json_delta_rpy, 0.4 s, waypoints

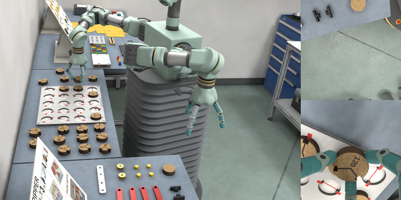R 401 -310 67, 0 -1 -100, -95 32 0, 45, tips 0 -31 146, 26 15 146, -26 15 146. L 209 569 261, 0 0 -100, 0 -100 0, 142, tips 0 82 147, 71 -41 147, -71 -41 147. Base. Camera 903 1466 932, -42 -78 -47, -90 44 8

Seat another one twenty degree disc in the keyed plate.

{"right": {"position": {"x": 49.4, "y": 172.7, "z": -1.4}, "rotation": {"roll": 0.2, "pitch": 0.1, "yaw": -29.3}, "grip": 0.21, "thumb": {"thumb_x": 0.0, "thumb_y": 11.5, "thumb_z": -3.9}, "index": {"index_x": -14.8, "index_y": -8.1, "index_z": -5.9}, "middle": {"middle_x": 14.8, "middle_y": -8.2, "middle_z": -6.0}}, "left": {"position": {"x": -0.1, "y": 0.6, "z": -0.5}, "rotation": {"roll": 0.0, "pitch": -0.1, "yaw": 0.0}}}
